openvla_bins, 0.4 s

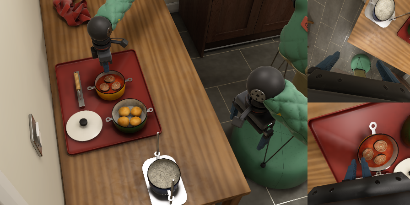R -195 -142 1431, 0 59 81, 27 78 -57, 15. L 268 80 1013, 0 59 81, -52 -69 51, 110. Camera 1153, 0 -59 -81

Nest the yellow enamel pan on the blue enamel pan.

129 132 134 128 128 128 36 128 128 128 128 128 128 255
